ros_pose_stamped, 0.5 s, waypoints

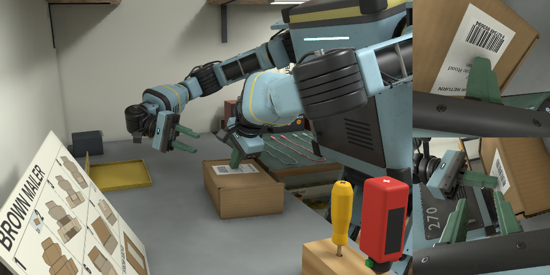R 424 -181 963, -59 77 -24, 21 -15 -97, 33. L 337 -99 913, 6 -50 -86, 9 -86 50, 0. Base. Camera 753 798 1230, -34 -91 -24, -93 36 -3
right_pose: {position: {x: 0.4239, y: -0.1811, z: 0.9627}, orientation: {x: -0.737, y: -0.280, z: 0.176, w: 0.590}}
right_gripper: {position: 0.0335}
left_pose: {position: {x: 0.3372, y: -0.0987, z: 0.9125}, orientation: {x: 0.964, y: 0.050, z: 0.015, w: 0.260}}
left_gripper: {position: 0.0000}
base: {forward: 0.0000, left: 0.0000, turn_left: 0.000}

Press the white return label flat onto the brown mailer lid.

right_pose: {position: {x: 0.4244, y: -0.1813, z: 0.9622}, orientation: {x: -0.737, y: -0.280, z: 0.176, w: 0.590}}
left_pose: {position: {x: 0.3426, y: -0.1006, z: 0.9200}, orientation: {x: 0.965, y: 0.051, z: 0.015, w: 0.258}}
left_gripper: {position: 0.0003}
base: {forward: -0.0001, left: 0.0000, turn_left: 0.000}
